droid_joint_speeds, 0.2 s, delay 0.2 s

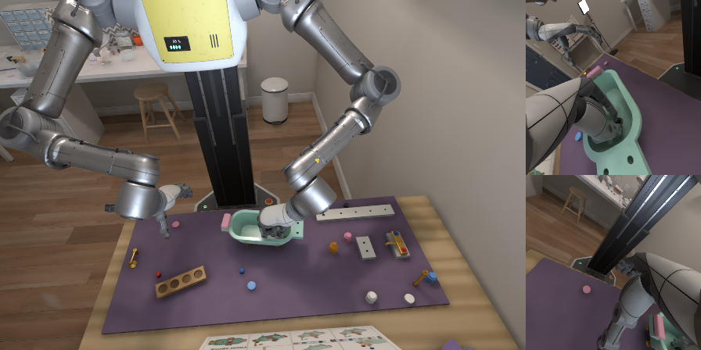R joints 47 35 -66 101 93 -92 -98, 448 -110 122, 0 0 -100, -98 20 0, 104, tips 7 -22 127, 25 124 128, 6 125 128, -11 125 125. L joints 32 49 -59 99 88 -54 -63, 498 183 61, 0 -3 -100, 17 98 -3, 9, tips 16 -33 134, 17 -68 136, 7 -48 71, -11 -44 66. Torso joints 895. Base. Camera 947 163 780, -69 1 -72, 6 100 -5

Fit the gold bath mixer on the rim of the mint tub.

[0.00, 0.00, 0.00, 0.00, 0.00, 0.00, 0.00, 0.00, 0.000, 0.000, 0.000, 0.000, 0.000, 0.000, 0.000, 0.000, 0.000, 0.000, 0.000, 0.000, 0.00, 0.02, 0.01, 0.03, 0.00, -0.01, 0.01, 0.93, 0.000, 0.000, 0.000, 0.000, 0.000, 0.000, -0.005, 0.004, 0.009, 0.000, 0.000, 0.000, 0.000, 0.000, 0.000, 0.00]
